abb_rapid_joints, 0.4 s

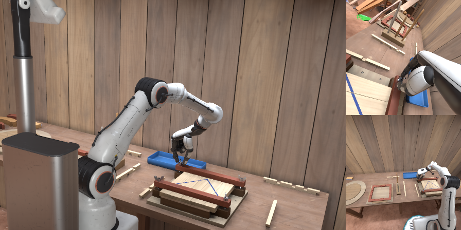R joints 17 39 76 13 86 -134, 682 -52 114, -1 -1 -100, 21 98 -1, 8, tips 21 46 177, 22 88 178, 9 62 105, -14 57 93, -31 55 84. Torso joints 530. Base. Camera -825 -661 790, 88 39 -27, 42 -91 6
MoveAbsJ [16.8,39.4,76.0,13.3,86.5,-134.4], vmax, fine, tool0;
g_MoveTo 8.1;
Set_thumb [20.8,45.5,176.6];
Set_index [21.9,87.7,178.3];
Set_middle [9.2,62.1,105.2];
Set_ring [-13.6,56.9,93.4];
Set_little [-30.5,55.4,84.4];
Set_torso [530.0];
Set_base [0.0,0.0,0.0];

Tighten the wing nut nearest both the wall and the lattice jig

MoveAbsJ [16.8,28.5,93.7,29.4,58.7,-108.4], vmax, fine, tool0;
g_MoveTo 7.9;
Set_index [21.7,88.1,177.6];
Set_middle [9.1,61.7,104.9];
Set_ring [-13.6,56.9,93.0];
Set_little [-30.3,55.3,84.4];
Set_base [-0.1,-0.1,0.0];
